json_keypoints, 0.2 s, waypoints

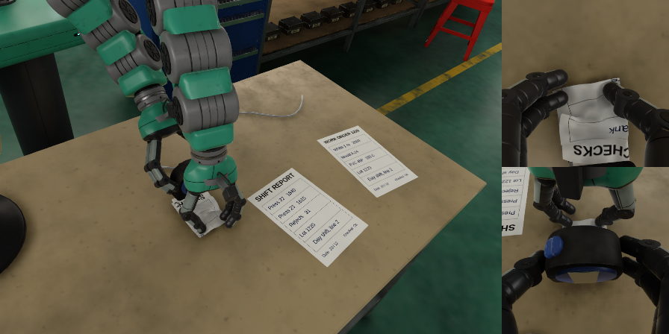R 733 -25 61, 79 -12 -60, -12 -99 4, 64, tips 0 -43 145, 12 38 146, -12 40 146. L 821 -37 19, 22 -4 -97, -35 -93 -5, 33, tips 0 26 146, 12 -25 147, -12 -24 146. Camera 1099 -372 602, -39 60 -70, 74 66 14
{"right": {"points": [638.1, -10.1, 133.8, 737.7, 17.1, 59.7, 727.4, -66.3, 62.9], "thumb": [0.0, -42.5, 145.0], "index": [11.5, 37.7, 146.4], "middle": [-11.5, 39.6, 146.4]}, "left": {"points": [794.6, -32.4, 135.5, 811.7, -61.4, 17.3, 830.3, -11.8, 19.7], "thumb": [0.0, 25.6, 145.5], "index": [11.5, -24.6, 146.8], "middle": [-11.5, -24.3, 146.4]}}

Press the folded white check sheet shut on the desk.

{"right": {"points": [630.3, -13.0, 138.8, 728.6, 6.2, 64.3, 720.6, -62.2, 68.0], "thumb": [0.0, -11.9, 138.0], "index": [11.5, 13.9, 141.3], "middle": [-11.5, 14.8, 141.5]}, "left": {"points": [794.4, -31.2, 128.5, 810.8, -63.1, 10.5, 831.2, -10.2, 12.7], "thumb": [0.0, 28.6, 146.5], "index": [11.5, -24.9, 146.9], "middle": [-11.5, -26.2, 147.6]}}
